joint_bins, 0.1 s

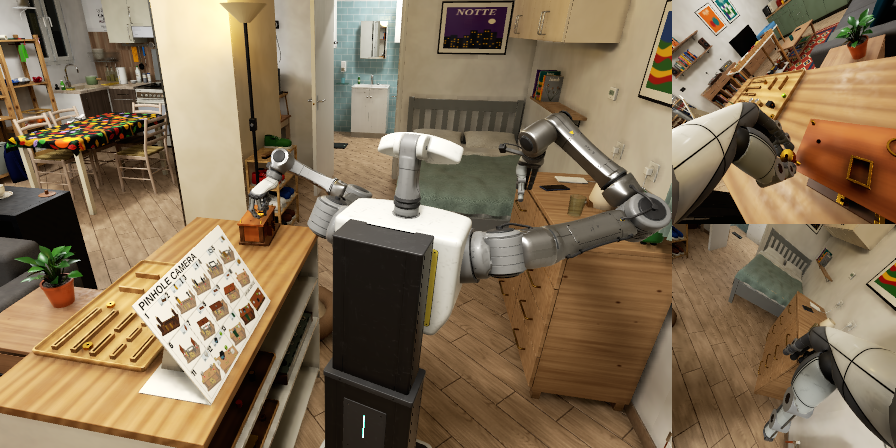R joints 76 71 -30 111 -102 102 -129, 546 -238 327, 0 0 -100, 100 0 0, 104, tips 9 -10 133, 25 112 135, 7 113 135, -11 113 131. L joints 73 19 90 86 -108 -93 66, 353 673 145, 0 0 -100, 94 -35 0, 16, tips 16 -33 134, 26 -64 136, 7 -66 135, -12 -46 60. Torso joints 696. Base. Camera -877 -261 808, 81 40 -42, 44 -90 0

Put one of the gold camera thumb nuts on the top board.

128 128 128 128 128 128 128 255 128 128 128 128 128 128 128 128 128 128 128 128 127 128 128 128 129 128 129 2 128 128 128 128 128 128 128 128 128 128 128 128 128 128 128 128
